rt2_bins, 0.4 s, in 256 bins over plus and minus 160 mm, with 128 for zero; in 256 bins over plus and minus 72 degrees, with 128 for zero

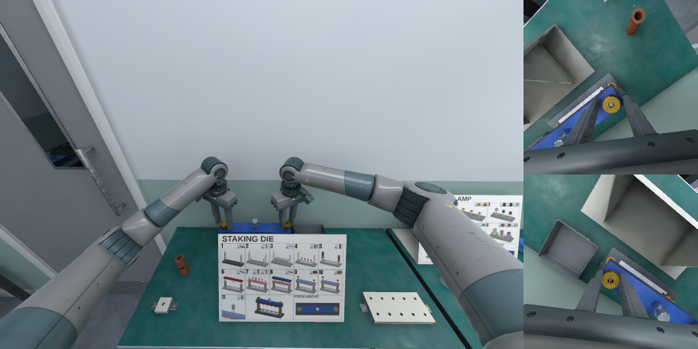R 652 -106 982, 1 0 -100, -44 90 -1, 33. L 657 150 979, -1 -1 -100, 52 85 -2, 51. Base. Camera 147 0 1554, 84 -1 -55, -1 -100 0

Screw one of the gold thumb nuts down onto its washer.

0 128 128 128 128 128 128 198 128 128 128 128 128 128 168 128 128 128
